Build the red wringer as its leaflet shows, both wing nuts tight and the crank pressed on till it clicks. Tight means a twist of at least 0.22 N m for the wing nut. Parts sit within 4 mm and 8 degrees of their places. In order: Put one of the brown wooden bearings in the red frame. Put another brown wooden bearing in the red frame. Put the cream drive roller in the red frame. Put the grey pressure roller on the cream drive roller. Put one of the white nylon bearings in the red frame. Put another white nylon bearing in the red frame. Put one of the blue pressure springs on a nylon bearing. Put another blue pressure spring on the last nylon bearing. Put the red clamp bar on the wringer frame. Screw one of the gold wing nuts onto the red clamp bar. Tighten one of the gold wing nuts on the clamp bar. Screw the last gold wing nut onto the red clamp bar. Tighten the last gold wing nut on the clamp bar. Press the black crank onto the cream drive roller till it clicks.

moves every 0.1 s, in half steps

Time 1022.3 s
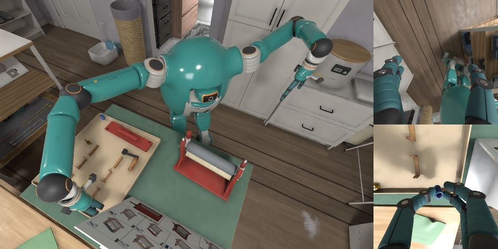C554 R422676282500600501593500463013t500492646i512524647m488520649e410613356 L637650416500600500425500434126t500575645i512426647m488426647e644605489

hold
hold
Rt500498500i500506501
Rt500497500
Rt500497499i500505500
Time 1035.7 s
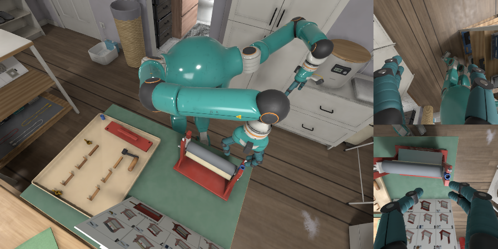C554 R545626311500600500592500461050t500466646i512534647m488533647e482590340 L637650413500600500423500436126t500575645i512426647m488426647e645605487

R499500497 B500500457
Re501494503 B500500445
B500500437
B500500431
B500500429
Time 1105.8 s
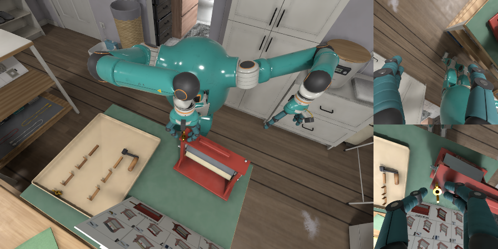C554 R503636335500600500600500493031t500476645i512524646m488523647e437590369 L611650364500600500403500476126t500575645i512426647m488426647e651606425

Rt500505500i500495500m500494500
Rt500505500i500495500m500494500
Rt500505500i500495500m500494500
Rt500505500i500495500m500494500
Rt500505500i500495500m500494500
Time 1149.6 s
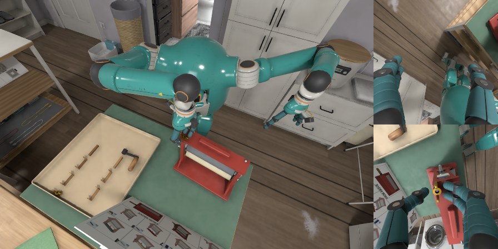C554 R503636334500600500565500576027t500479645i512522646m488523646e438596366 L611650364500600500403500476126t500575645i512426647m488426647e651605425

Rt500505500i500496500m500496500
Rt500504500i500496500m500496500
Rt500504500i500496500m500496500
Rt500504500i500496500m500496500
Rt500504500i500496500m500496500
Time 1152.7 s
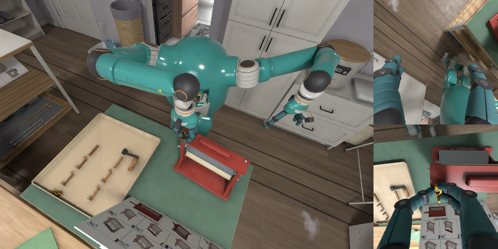C554 R503636335500600501586500450004t500490644i512510645m488513646e438589369 L611650364500600500403500476126t500575645i512426647m488426647e651605425

R501498498500560500500
R500498500500560500500
R500498500500562500500i500481491
R500498500499560502500e505480511
R501498498499560502500
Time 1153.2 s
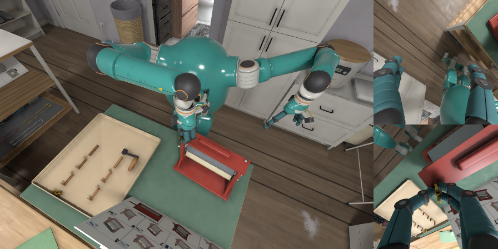C554 R504636335500600500545500411004t500490644i512510645m488513646e438585371 L611650364500600500403500476126t500575645i512426647m488426647e651605425

R500498500500560500500
R498498499500560500500
R498498499500560500500t500525485i500483491m500478489
R500498500500560500500t500526484i500482491m500477489e505482511
R500498500500562500500t500528483m500476488
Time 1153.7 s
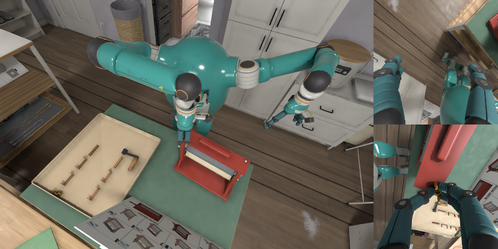C554 R504636335500600500490500401004t500490644i512510645m488513646e440581373 L611650364500600500403500476126t500575645i512426647m488426647e651605425

R498498499500560500500
R498498499500560500500t500525486i500483492m500478490
R498498499500560500500t500528483i500481490m500476488
R498498499500560500500e508482510
R498498499499556502500i500481491
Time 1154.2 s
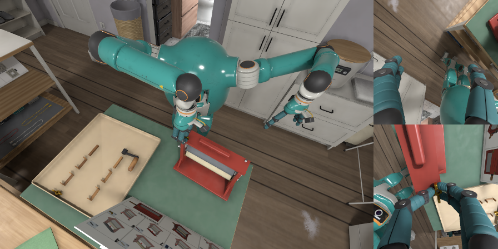C554 R504636335500600500438500422004t500490644i512510645m488513646e441578375 L611650364500600500403500476126t500575645i512426647m488426647e651605425

R497498501499536502500
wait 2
Rt500521489i500486494m500482492
Rt500508497i500495498m500493498
Rt500499500i500501500m500501500
Rt500498500i500502500m500502500
Rt500497500i500503500m500503500
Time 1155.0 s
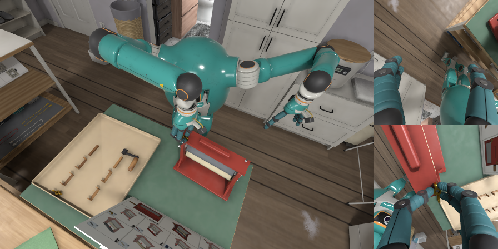C554 R504636335500600500430500429009t500487645i512511646m488515646e442576376 L611650364500600500403500476126t500575645i512426647m488426647e651605425

Rt500497500i500504500m500504500
R499500502t500486499i500514500m500512500
Rt500479500i500524500m500519500
Ri500518500m500515500
Rt500490500i500510500
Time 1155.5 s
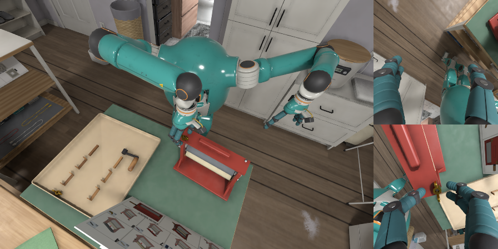C554 R504636335500600500430499429046t500468645i512532646m488531647e442576376 L611650364500600500403500476126t500575645i512426647m488426647e651605425

hold
Rt500499500
hold
hold
R500500500500456500500
R497500501501412498500e489520488
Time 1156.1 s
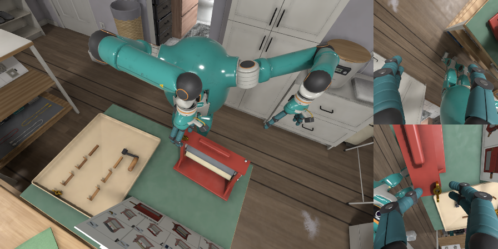C554 R504636335500600500448500414052t500465645i512534646m488534646e441577375 L611650364500600500403500476126t500575645i512426647m488426647e651605425

R497500501501396498500
R497500501500394500500
R497502501500394500500e492524487
R497500501500394500500
R497500501500396500500
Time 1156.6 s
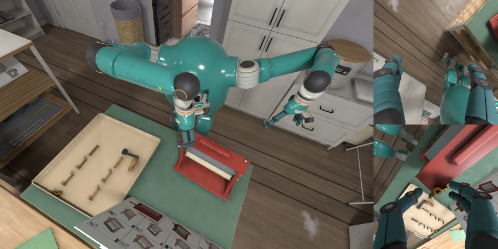C554 R503636335500600500544500410052t500465645i512534646m488534646e438584372 L611650364500600500403500476126t500575645i512426647m488426647e651605425

R498500499500396500500e498520489
R497500498502394501500
R499500497500394500500
R499500497500394500500e499520490
R499500497500396500500
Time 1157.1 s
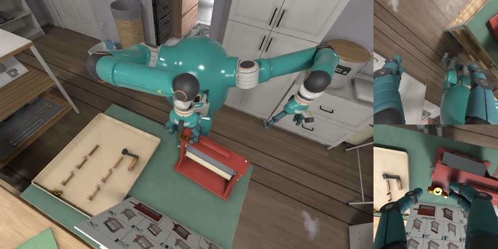C554 R503636335500600500599500489052t500465645i512534646m488534646e437590369 L611650364500600500403500476126t500575645i512426647m488426647e651606425

R501500498500394500500
R499502497500394500500e501516491
R502500497500396500500
R502500497500402500500
R501502498500438500500
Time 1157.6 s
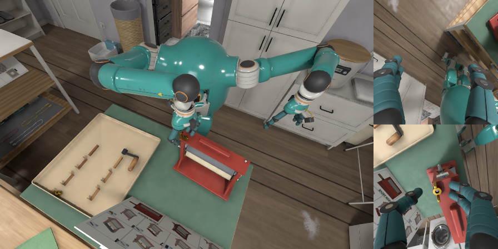C554 R503636334500600501568500573052t500465645i512534646m488534646e438596366 L611650364500600500403500476126t500575645i512426647m488426647e651605425

R500500500500478500500
hold
hold
Rt500504500i500496500m500496500
Rt500505500m500495500
Ri500496500
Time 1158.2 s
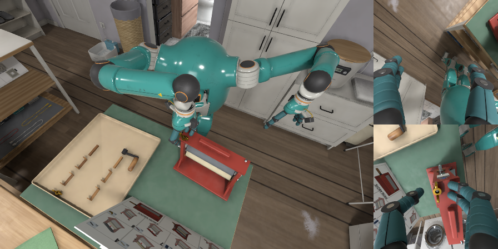C554 R503636335500600501565500576045t500468645i512531646m488531646e438597366 L611650364500600500403500476126t500575645i512426647m488426647e651605425

Rt500505500i500496500m500495500
Rt500505500i500496500m500495500
Rt500505500i500496500m500495500
Rt500505500i500496500m500495500
Rt500505500i500496500m500495500
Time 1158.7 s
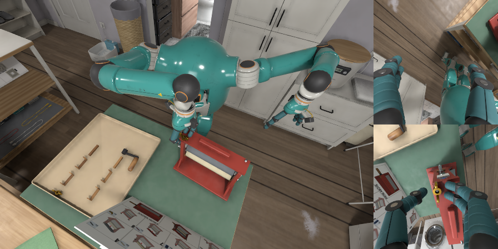C554 R503636335500600500565500576032t500475645i512525646m488524646e438597366 L611650364500600500403500476126t500575645i512426647m488426647e651605425

Rt500505500i500496500m500495500
Rt500505500i500496500m500495500
Rt500505500i500496500m500495500
Rt500505500i500496500m500495500
Rt500504500i500496500m500495500
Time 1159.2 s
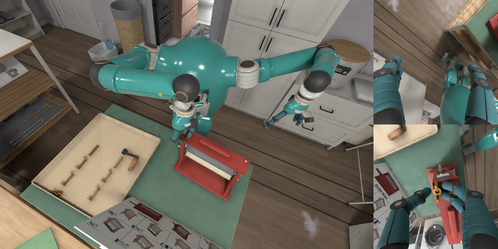C554 R503636335500600500565500576018t500483645i512520646m488517646e438596366 L611650364500600500403500476126t500575645i512426647m488426647e651605425

Rt500504500i500496500m500495500
Rt500504500i500496500m500495500
Rt500504500i500496500m500495500
Rt500505500i500496500m500500499
Rt500499500i500496501m500501500
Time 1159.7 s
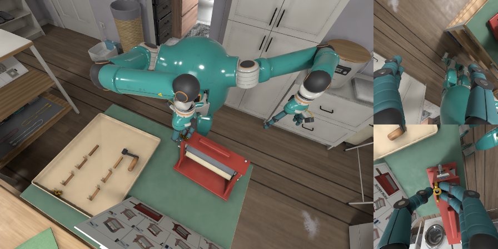C554 R503636335500600500565500576010t500487646i512515646m488513647e438596366 L611650364500600500403500476126t500575645i512426647m488426647e651605425

Ri500496501
Ri500495500
Rt500507498i500496498m500495498
Rt500519492i500488494m500486494
Rt500524488i500484492m500482492
Rt500521489m500484493
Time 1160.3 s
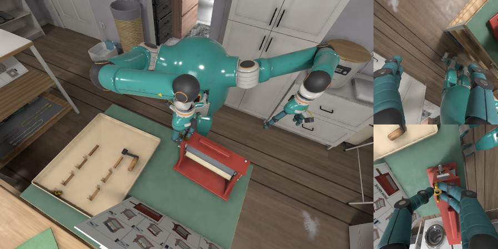C554 R503636334500600501565500576005t500489645i512511646m488513646e438597366 L611650364500600500403500476126t500575645i512426647m488426647e651605425

Rt500521489i500484493m500483493
hold
Rt500522488i500484492m500482492
Ri500483492m500481492
hold
R500498500500504500500t500523487i500482491m500480491
R500498500499526502500t500524486
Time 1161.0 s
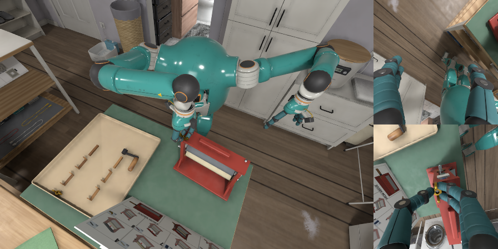C554 R503636335500600501566499575005t500489645i512510646m488513646e438597366 L611650364500600500403500476126t500575645i512426647m488426647e651605425

R500498500499548502500m500479490e501484506
R500498500500558500500t500525486i500482491
R500498500500560500500t500528483i500480489m500477488
R500498500500562500500m500476488
R502498501500560500500
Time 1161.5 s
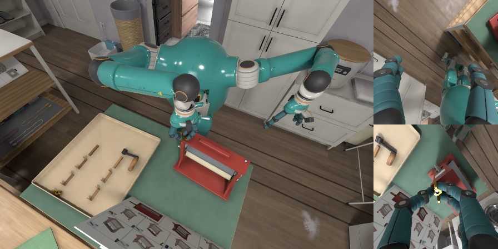C554 R503636335500600501595500533004t500490645i512509646m488513646e438594367 L611650364500600500403500476126t500575645i512426647m488426647e651605425

R500498500500560500500e499482509
R500498500500560500500
R500498500500560500500
R500498500500562500500
R500498500499562502500
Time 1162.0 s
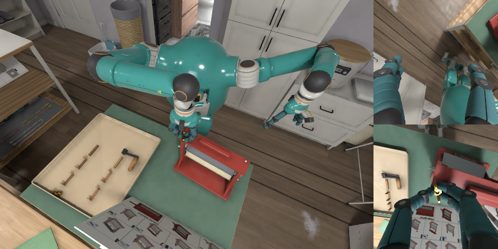C554 R503637335500600501597500476004t500490645i512509645m488513646e437590369 L611650364500600500403500476126t500575645i512426647m488426647e651605425

R500498500499560502500e502484508
R500498500500558500500
R500498500500560500500
R500498500500560500500
R500498500500560500500e502484508
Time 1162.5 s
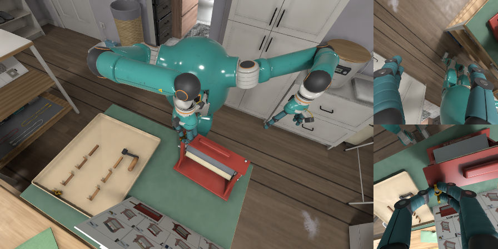C554 R503637335500600500569500428004t500490645i512509645m488513646e438587370 L611650364500600500403500476126t500575645i512426647m488426647e651605425

R500498500500562500500
R500498500500562500500
R500498500500560500500e502486508
R500498500500560500500
R498496499500560500500
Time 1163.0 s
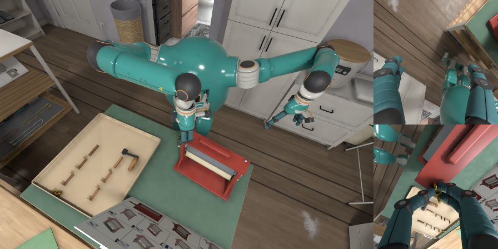C554 R504637335500600500518500402004t500490645i512509645m488513646e439583372 L611650364500600500403500476126t500575645i512426647m488426647e651605425

R498496499500560500500i500481491e505482511
R498498499500560500500
R500498500500560500500
R498498499500560500500
R498498499500560500500
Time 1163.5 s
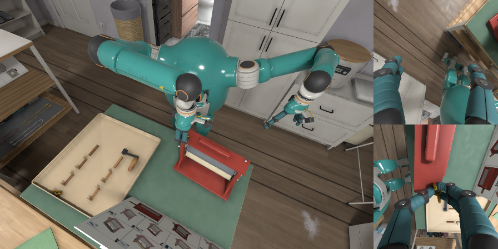C554 R504637335500600500463500407004t500490645i512508645m488513646e440580374 L611650364500600500403500476126t500575645i512426647m488426647e651605425

R497498501500544500500e506484509
R497498501500528500500
R499500502500500500500i500483492m500474487
hold
hold
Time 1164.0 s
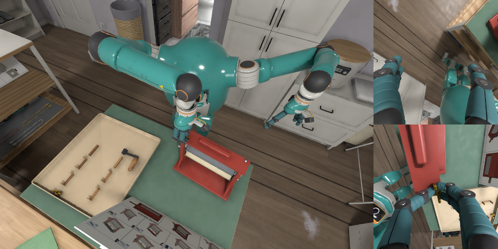C554 R504637335500600500447500415004t500490645i512508646m488513646e441578375 L611650364500600500403500476126t500575645i512426647m488426647e651605425

hold
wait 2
R500500500500504500500
R500500500500508500500
R498500499500508500500
R498500499500508500500
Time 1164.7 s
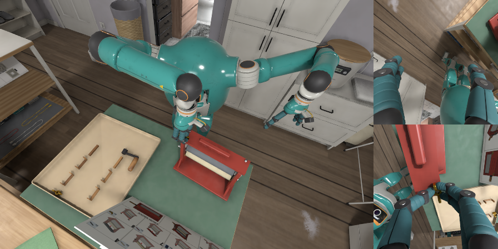C554 R504637335500600500443500418004t500490645i512508646m488513646e441578375 L611650364500600500403500476126t500575645i512426647m488426647e651605425

R500500500500510500500
R499500502500510500500
R499500502501508498500
hold
R499500502500504500500
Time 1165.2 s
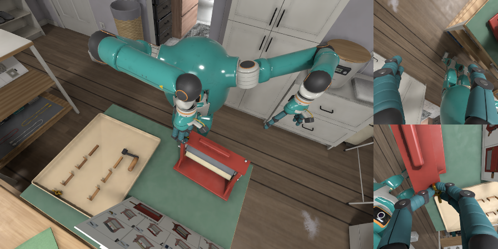C554 R504637335501600500438500421004t500490645i512507646m488514646e441578375 L611650364500600500403500476126t500575645i512426647m488426647e651605425

R499500502500506500500
hold
R499500502502504501500
R499500502502504501500
R499500502500506500500i500485492m500473486
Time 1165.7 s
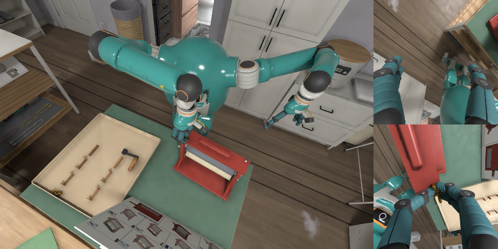C554 R504637335500600500436500423004t500490645i512507646m488514646e441578375 L611650364500600500403500476126t500575645i512426647m488426647e651605425

hold
R499500502500504500500
R499500502500504500500
R499500502500506500500
hold
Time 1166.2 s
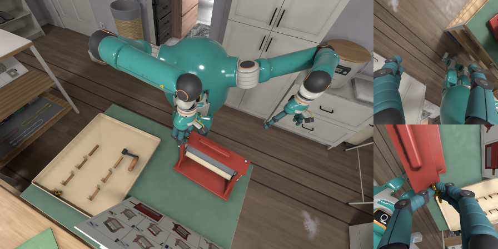C554 R504637335500600500434500425004t500490645i512507645m488514646e441577375 L611650364500600500403500476126t500575645i512426647m488426647e651605425

R499500502500504500500
R499500502500506500500
hold
R500500500500500500500
hold
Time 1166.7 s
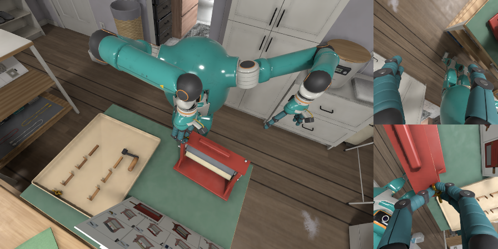C554 R504637335500600499433499426004t500490645i512507645m488514646e442577375 L611650364500600500403500476126t500575645i512426647m488426647e651605425

hold
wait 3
R500500500500504500500
R500500500500508500500i500486493m500472485
R500500500500508500500
R500500500500508500500
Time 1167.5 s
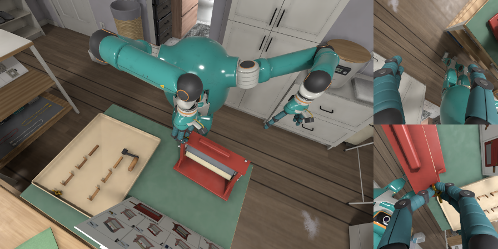C554 R504637335500600499431499428004t500490644i512507645m488515646e442577375 L611650364500600500403500476126t500575645i512426647m488426647e651605425

R500500500501510498500
R500500500501510498500
hold
Ri500488494m500470485
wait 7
Rt500516492i500493497m500482493
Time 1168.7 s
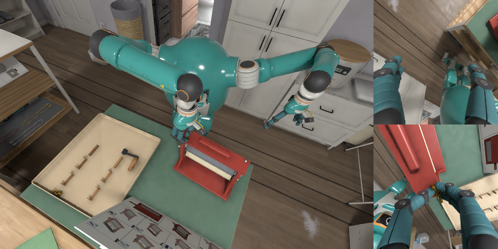C554 R504637335500600500428500431004t500490644i512506645m488515647e442577376 L611650364500600500403500476126t500575645i512426647m488426647e651605425

Rt500502500i500499500m500498500
Rt500499500i500501500m500501500
Rt500498500i500503500m500502500
Rt500497499i500504499m500503499
Rt500492500i500511500m500506500
